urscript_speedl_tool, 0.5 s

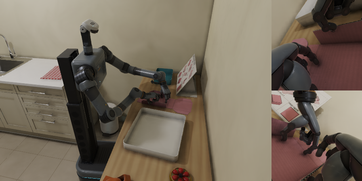R 145 952 1341, 43 90 8, 89 -44 15, 29, tips 22 15 108, 27 77 109, 6 44 75, -13 40 66. L 233 985 1420, 1 100 0, -42 1 91, 43, tips 17 -5 120, 27 -86 121, 6 -44 75, -13 -40 67. Base. Camera 1851, -1 53 85, 100 3 0

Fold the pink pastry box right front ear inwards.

speedl(in_tool([0.070, -0.124, -0.059, -0.12, -0.05, 0.12]), a=5) # right
rq_move(181) # right
set_thumb([-0.006, 0.003, 0.000]) # right
set_index([0.000, 0.000, 0.000]) # right
set_middle([0.000, 0.000, 0.000]) # right
set_ring([0.000, 0.000, 0.000]) # right
speedl(in_tool([0.000, -0.001, 0.001, 0.00, 0.00, 0.00]), a=5) # left
rq_move(126) # left
set_thumb([0.000, 0.002, 0.001]) # left
set_index([0.000, 0.000, 0.000]) # left
set_middle([0.000, 0.000, 0.000]) # left
set_ring([0.000, 0.000, 0.000]) # left
set_base([0.000, 0.000, -0.002])
